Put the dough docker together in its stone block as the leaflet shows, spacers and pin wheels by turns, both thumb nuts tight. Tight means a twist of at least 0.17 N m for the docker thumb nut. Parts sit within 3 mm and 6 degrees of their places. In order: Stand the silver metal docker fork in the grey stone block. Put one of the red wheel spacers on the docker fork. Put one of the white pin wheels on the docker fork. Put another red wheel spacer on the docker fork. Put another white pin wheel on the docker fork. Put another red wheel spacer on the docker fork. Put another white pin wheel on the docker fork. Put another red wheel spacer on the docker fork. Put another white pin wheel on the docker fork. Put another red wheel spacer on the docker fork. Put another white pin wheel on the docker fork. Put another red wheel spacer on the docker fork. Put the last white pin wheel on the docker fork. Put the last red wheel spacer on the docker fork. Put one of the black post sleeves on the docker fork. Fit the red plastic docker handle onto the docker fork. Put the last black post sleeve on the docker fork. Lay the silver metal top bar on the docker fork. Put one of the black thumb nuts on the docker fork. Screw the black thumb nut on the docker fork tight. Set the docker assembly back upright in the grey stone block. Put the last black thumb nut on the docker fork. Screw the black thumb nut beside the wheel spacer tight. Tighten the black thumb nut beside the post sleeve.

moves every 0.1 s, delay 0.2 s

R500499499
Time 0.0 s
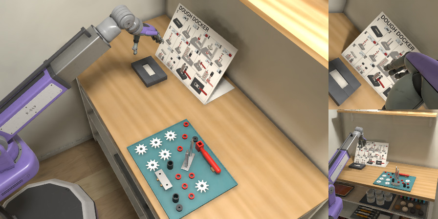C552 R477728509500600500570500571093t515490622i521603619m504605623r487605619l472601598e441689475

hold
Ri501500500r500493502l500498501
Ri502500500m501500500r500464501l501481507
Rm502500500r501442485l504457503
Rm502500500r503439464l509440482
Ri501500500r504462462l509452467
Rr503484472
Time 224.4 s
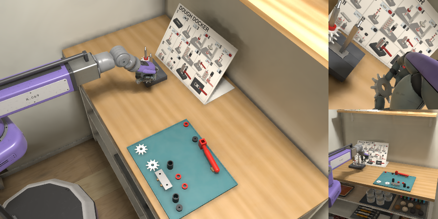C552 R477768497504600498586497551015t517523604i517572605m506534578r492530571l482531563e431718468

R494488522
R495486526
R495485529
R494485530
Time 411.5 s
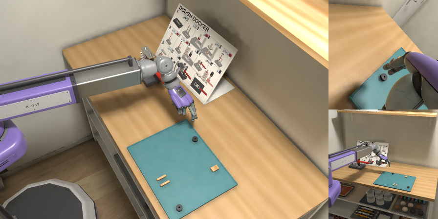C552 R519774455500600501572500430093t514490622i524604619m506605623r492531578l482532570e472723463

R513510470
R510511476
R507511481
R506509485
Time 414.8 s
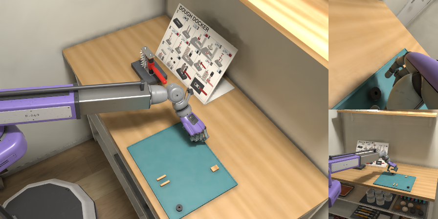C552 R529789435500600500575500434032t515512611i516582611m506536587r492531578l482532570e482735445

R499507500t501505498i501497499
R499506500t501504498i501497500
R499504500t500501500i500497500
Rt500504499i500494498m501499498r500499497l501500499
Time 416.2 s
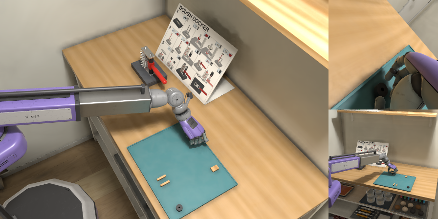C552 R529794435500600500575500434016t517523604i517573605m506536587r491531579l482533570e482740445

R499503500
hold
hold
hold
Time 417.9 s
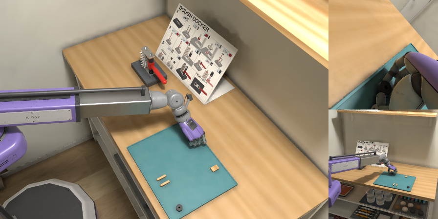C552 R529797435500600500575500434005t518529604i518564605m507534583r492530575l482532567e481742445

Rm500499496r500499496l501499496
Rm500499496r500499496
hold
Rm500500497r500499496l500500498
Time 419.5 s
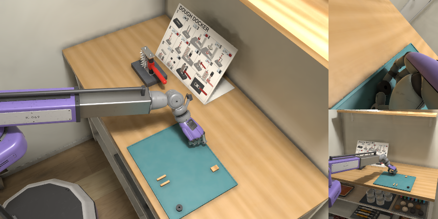C552 R529797435500600500575500434004t518529604i518564605m507533573r492529566l484531558e481742445

R498488502
R497484504500498500500
R496481505500496500500
R495478507500495500500
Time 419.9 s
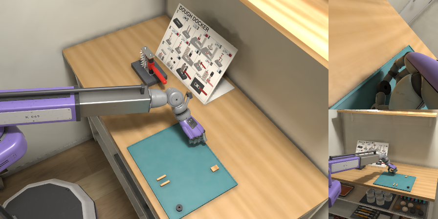C552 R529793435500600500576500435004t518529604i518564605m507533573r492529566l483531558e481739445

R492478510500494500500
R488481516500491501500
R485484521500489501500
R482487524500488501500
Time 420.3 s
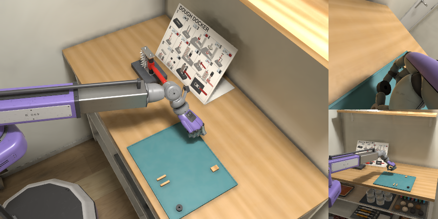C552 R527785438500600500580500440004t518529604i518564605m507533573r492530566l483531558e478732446

R480487526501487500500
R481487527501486500500
R481488528501486501500
R481488529500486501500
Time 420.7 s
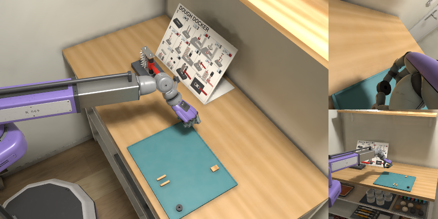C552 R520780447499600500589501454004t518529604i518564605m507533573r492530566l483531558e470727450

R481488528500487501500
R481488528501487500500
R481488527501487500500
R481488527501486501500
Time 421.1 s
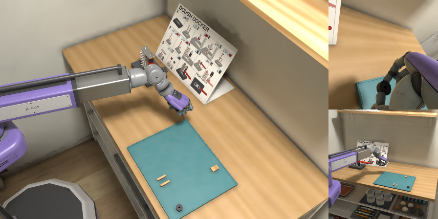C552 R512775459498600499596502472004t518529604i518564605m507533573r492530566l483531558e462723456

R481489527500486501500
R482489527500487501500
R483488528501487501500
R483488527501486501500
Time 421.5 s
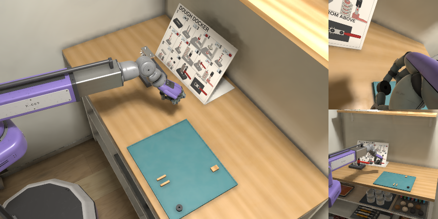C552 R504771470497600499600502491004t518529604i518564605m507533573r492530566l483531558e454719460

R481488528501486501500
R480488528501487501500
R480488528501487501500
R480489527500487501500
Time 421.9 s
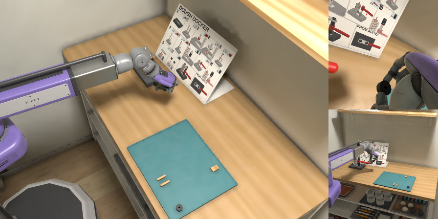C552 R497766482497600499599504510004t518529604i518564605m507533573r492530566l483531558e448715465

R480489527500486501500
R480488527501486501500
R481487527501487501500
R481488527501487500500
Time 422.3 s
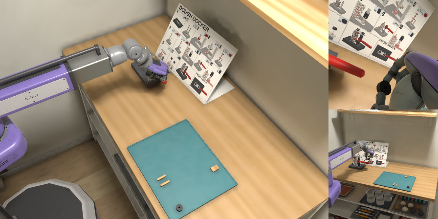C552 R489762493496600497596505528004t518529604i518564605m507533573r492530566l483531558e443711471

R483489528501487500500
R487492529501490501500t499503497r500500498
R493494528500494501500
R498497529
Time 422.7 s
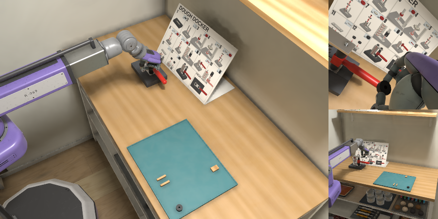C552 R481757505496600497589504546004t518529604i518564605m507533573r492530566l483531558e438708476

R501499529
R502501529
R503500529
R502499527
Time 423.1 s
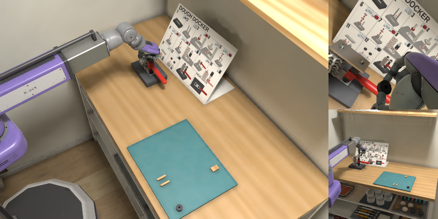C552 R479756517496600497586505550004t518530604i518565605m507533573r492529566l483531558e439706486

R502499524
R501500519
R501502513
R500504505
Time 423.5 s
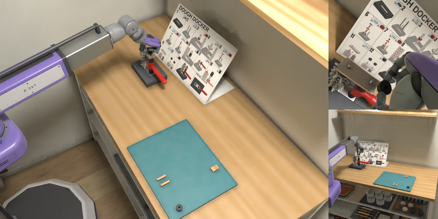C552 R480756528495600497586506550004t518530604i518565605m507533573r492529566l483531558e441706497

R500506501
hold
R500501499
hold
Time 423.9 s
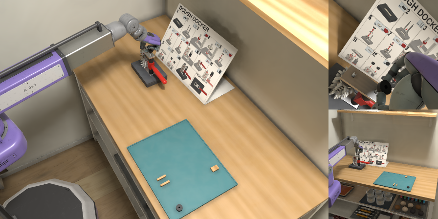C552 R480758532495600497586505550004t518530604i518565605m507533573r492529566l483531558e441708500

hold
hold
hold
R500499498
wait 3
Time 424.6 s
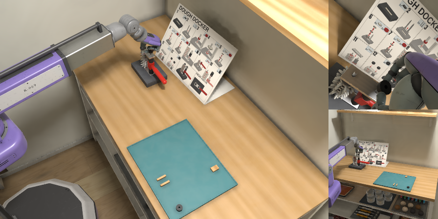C552 R481759532496600497586505550004t518530604i518565605m507533573r492529566l483531558e441708500

R500500499501500499500
R499501499
R499501499501500498500
R500501499
R500500499501500499500
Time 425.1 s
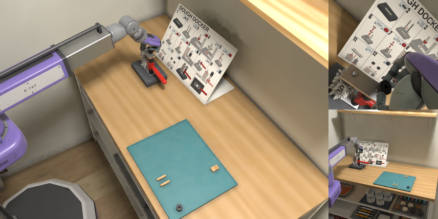C552 R481759532497600498586504550004t518530604i518565605m507533573r492529566l483531558e441709499

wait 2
R499499499
hold
R499500499
R499501499
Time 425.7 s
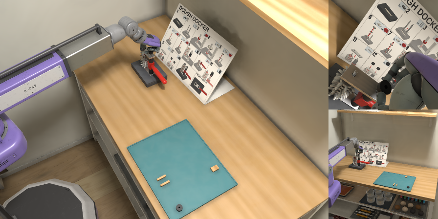C552 R481760532498600499586502550004t518530604i518565605m507533573r492529566l483531558e440710499

hold
hold
R500500499
hold
R499500499
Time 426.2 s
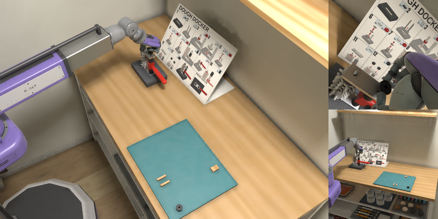C552 R480760532498600499586502550004t518530604i518565605m507533573r492529566l483531558e440710499

hold
hold
hold
R500500499
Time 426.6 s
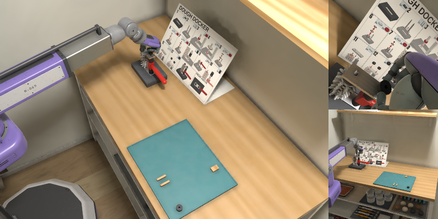C552 R480761532498600499586502550004t518530604i518565605m507533573r492529566l483531558e440711499

hold
R500500499
R500500498
hold
hold
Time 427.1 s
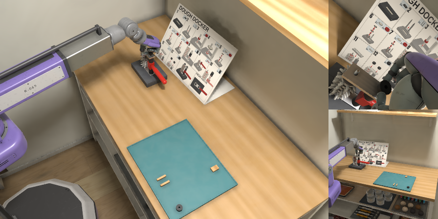C552 R481761532498600499586502550004t518530604i518565605m507533573r492529566l483531558e440711499

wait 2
R500500499
hold
R499500499
R499500499
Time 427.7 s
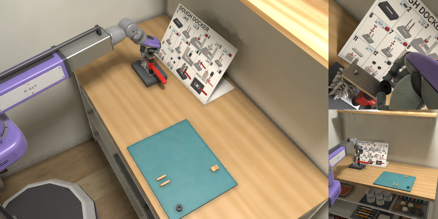C552 R481761532498600499586502550004t518530604i518565605m507533573r492529566l483531558e440711499

hold
hold
hold
R500499499
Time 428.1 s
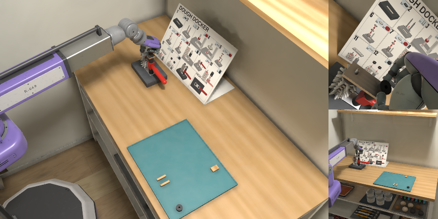C552 R481762532498600499586502550004t518530604i518565605m507533573r492529566l483531558e440712499

R500500499
hold
R500501499
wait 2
R500500499500504500500
R500500499500508500500
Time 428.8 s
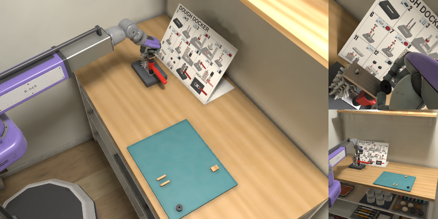C552 R481762532498600499586502550004t518530603i518565605m507533573r492529566l483531558e440712499

R500500499500513500500
R499500499500517500500t500502499
R499499499500519500500
R499499499500520500500
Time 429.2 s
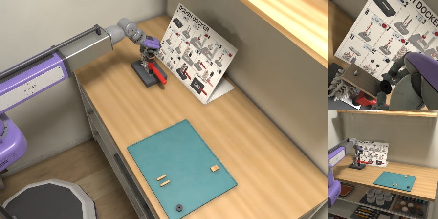C552 R481762532498600499591502541004t517530603i518565605m507533573r492529566l483531558e439712501

R500499499500520500500
R500499499500520500500
R499499499499519499500
R499500499499519499500
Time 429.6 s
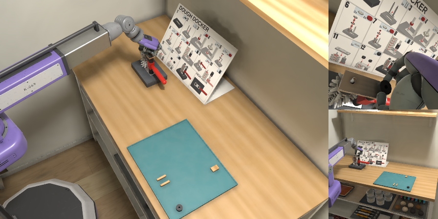C552 R480762532497600500599503515004t517530604i518565605m507533573r492529566l483531558e436712506

R499500499500520500500
R500499499500520500500
R500499499500519500500
R500499499500519500500
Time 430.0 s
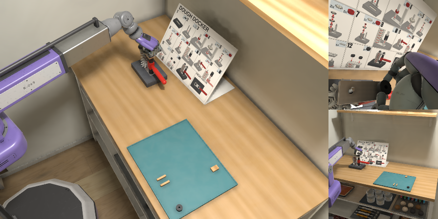C552 R480762532498600501599502488004t517530604i518565605m507533573r492529566l483531558e435712513

R500499499500519500500
R500500499500519500500
R500500499500519501500
R500500499500519501500
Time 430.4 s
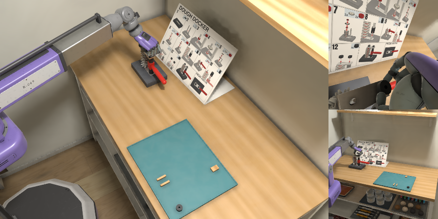C552 R480762532498600501592502461004t517530604i518565605m507533573r492529566l483531558e437712520

R500500499499516500500
R500500499499511500500
R500500499500506500500
R500500499
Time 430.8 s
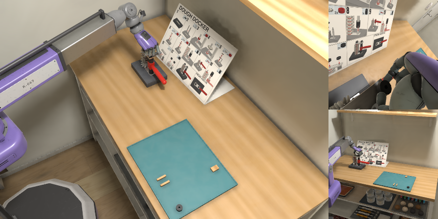C552 R480762532498600502579502439004t517530604i518565605m507533573r492529566l483531558e440712526

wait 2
Rt500501499i500497499r500500499
Rt501500500i500499500r500500499l500500499
Rt500499500i500501500r499500500l499500500
Rt500499500r499500500l500500501
Rt500498500i500501500r500500501l501500501
Ri500502500r501500500l501500500
Rt499494500i499506500m500500501l501500501
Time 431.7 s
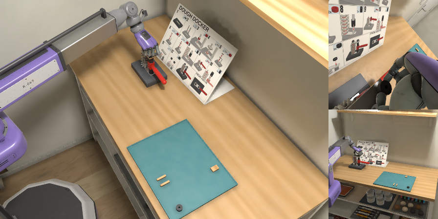C552 R480762532499600502576502435006t517529604i518566605m507533573r491529566l482531558e440712528

Rt499494500i499506500m500501507r500500504l500500502
Rt500496500m500502510r499500506l500499506
Rm500502510r499500506l500500505
Rm500502507r499502507l500501509
Rl500502506
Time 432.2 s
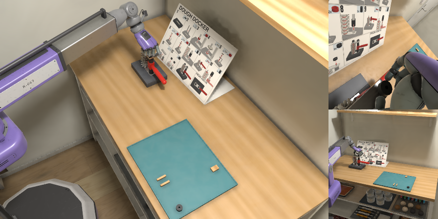C552 R480762532499600502576502435015t517523604i517572605m507534579r492529570l483531561e440712528

Rr500501503l500501505
Rm499501501r500500501
Rl500501502
hold
R500495499499496499500
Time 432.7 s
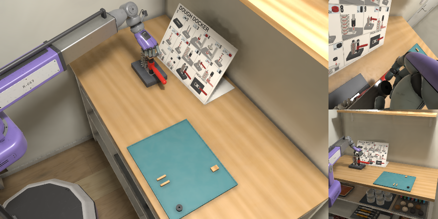C552 R480762532499600502576502435016t517523604i517573605m506536586r491531578l482532569e440712528

R500491499498492499500
R499488498499488499500l500500501
R499486498500485499500
R500485498500482500500
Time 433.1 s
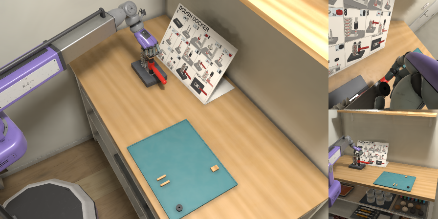C552 R480760532499600500581500441016t517523604i517573605m506536586r491531578l482532570e439711527

R500485499500481500500
R500487499500480500500
R499489499501480500500
R499493499501479500500
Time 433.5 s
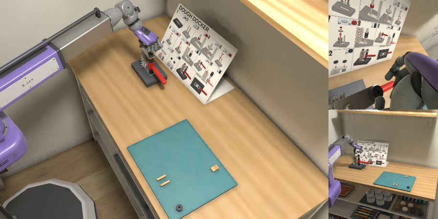C552 R481755532499600499593500463016t517523604i517573605m506536586r491531578l482532570e437707522

R500497499501477500500
R500499499500470500500
R499499498500461500500
R499499498501456500500
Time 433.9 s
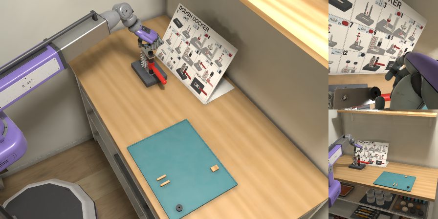C552 R481753532499600499600501494016t517523604i517573605m506536586r491531578l482532570e435705514

R500499498501455500500
R501498498501456500500
R500498498501455500500
R500499499502456501500
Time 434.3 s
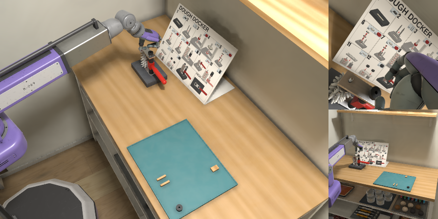C552 R480753532500600498585501552017t517523604i517573605m506536586r491531578l482532570e438705501

R500499499501455501500
R500499499501455501500
R500499499501455501500
R500500499501455501500
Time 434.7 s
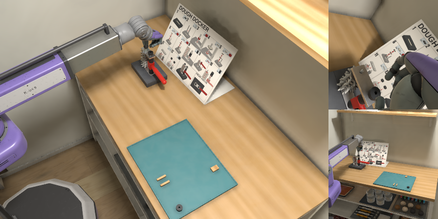C552 R480753532501600498539501592017t517523604i517573605m506536586r491531578l482532570e450704492

R500499499500456501500
R500499499500464502500
R499499499500474502500
R499499499500486501500
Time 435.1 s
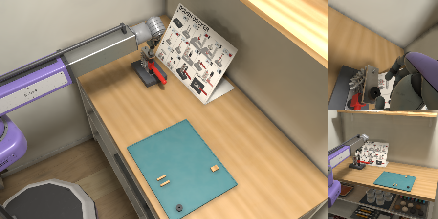C552 R480753532502600499479501598017t517523604i517573605m506536586r491531578l482532570e466704492

R499499499500495501500
hold
hold
hold
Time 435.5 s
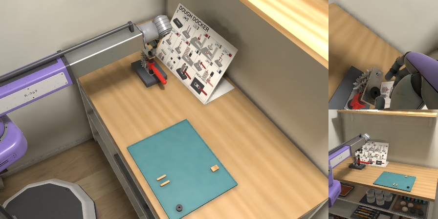C552 R480753532501600500462500593017t517523604i517573605m506536586r491531578l482532570e473704495

Rt500499501i500501501m500500501
Rt501495507i500508509m500505508
Rt501485515i501518514m499520527
Rt499474516i503523512m499550535
Rt499474510i505521505m501559526
Rt498482503i506512500m502542510
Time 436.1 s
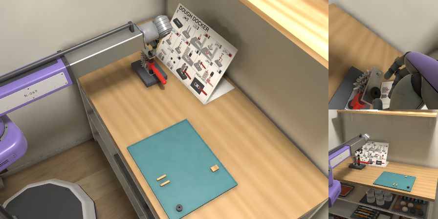C552 R480753532500600500462500593030t518517612i517582615m505542597r491531578l482532570e473704495

Ri504506499m501525500
hold
Rt499499500
Rt499505500i500497501m500494500
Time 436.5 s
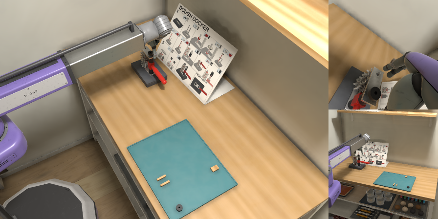C552 R480753532500600500462500593093t516491622i523603619m506599623r491531578l482532570e473704495

Rt499509500i500494502m500490500
Rt500511500i500491503m500488500
Rt500511500i500490503m500489500
Rt500511500i500489502m500489500
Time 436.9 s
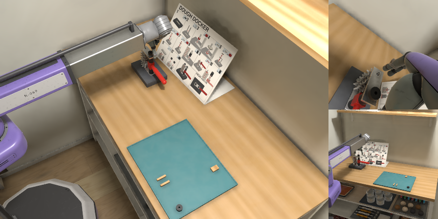C552 R480753532500600500462500593089t515495622i524600620m506599623r491531578l482532570e473704495

Rt500511500i500489501m500489500
Rt500509500i500489500m500489500
Rt500507500i500490500m500489500
Rt500505500i500490500m500495500
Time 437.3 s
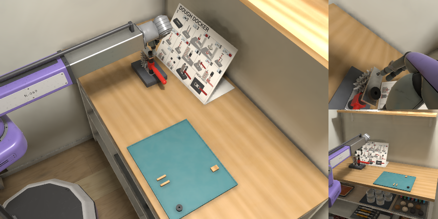C552 R480753532500600500462500593062t515509622i524587623m506585623r491531578l482532570e473704495

Rt500505500i500494500m500495500
Rt500506500i500495500m500496500
Rt500497500i500499500m500499500
Rt500501499i500496500m500497499r500500498l501500499
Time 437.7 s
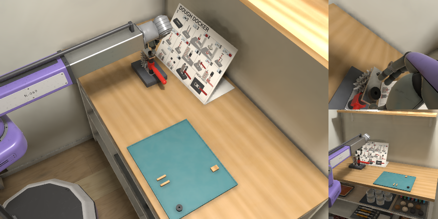C552 R480753532500600500462500593043t515517622i524575623m506575623r491531578l482532570e473704495

Rt500498500i500499500m500499500r500500499l500500501
Rt500503500i500499500
Rt500504500
Rt500505500
Ri500498500m500498500l501500500
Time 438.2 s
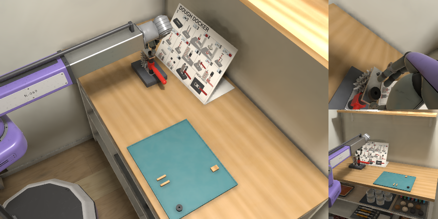C552 R480753532500600500462500593039t515518622i524572623m506572623r491531578l482532570e473704495

R500500499t500507499i500496500m500496499r500499496l501500497
Rt499501500i500501500m501500500r500501500l500501501
R499501499i500502500r500500501
R499501499l500501502
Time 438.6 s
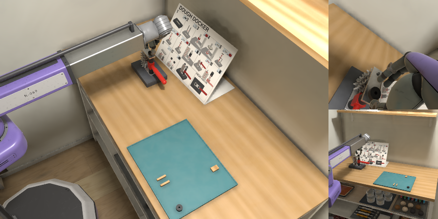C552 R480753532500600500462500593031t516524622i524570623m506570623r491531577l482532569e473705495

R499502499m500501500
R499502499
R499502499
R499502499
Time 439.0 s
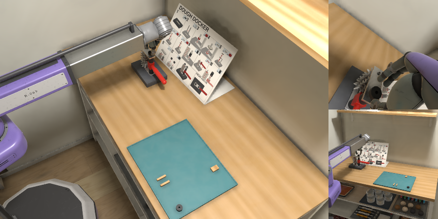C552 R480754532500600500462500593033t515523622i524572623m507571623r491531579l481533570e473705495

R499502498
R499501498
R499501498
R499502499
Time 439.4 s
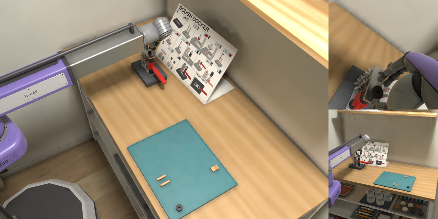C552 R480755532500600500462500593033t515523622i524572623m507571623r491531579l482533570e473706495

R499502499
R499502499
hold
hold
